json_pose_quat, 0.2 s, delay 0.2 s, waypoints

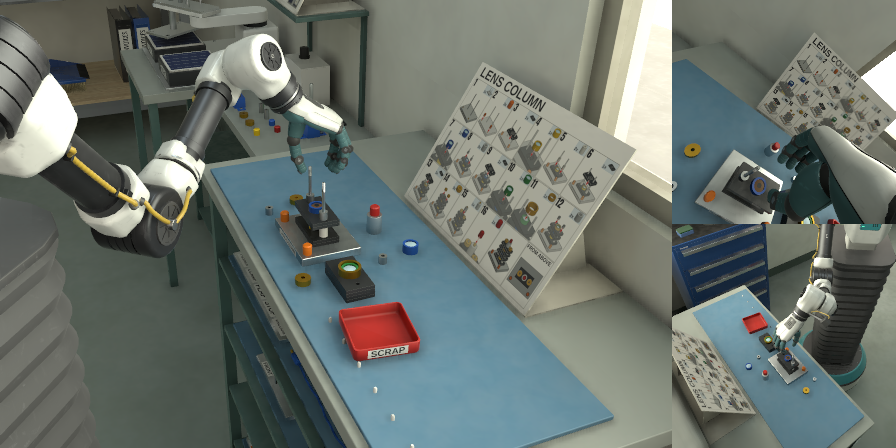R 565 -318 1029, 0 0 -100, 64 -77 0, 35, tips 15 22 124, 21 72 126, 4 72 125, -12 73 122, -28 74 109. Base. Camera -526 -709 1593, 82 27 -51, 31 -95 1
{"arm": {"position": [0.565, -0.318, 1.029], "rotation": [0.001, -0.939, -0.343, 0.000], "gripper": 0.035, "thumb": [0.015, 0.022, 0.124], "index": [0.021, 0.072, 0.126], "middle": [0.004, 0.072, 0.125], "ring": [-0.012, 0.073, 0.122], "little": [-0.028, 0.074, 0.109]}, "base": [0.000, 0.000, 0.000]}

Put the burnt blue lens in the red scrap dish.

{"arm": {"position": [0.566, -0.319, 1.019], "rotation": [-0.002, -0.937, -0.349, -0.002], "thumb": [0.015, 0.023, 0.124], "ring": [-0.012, 0.074, 0.122]}}
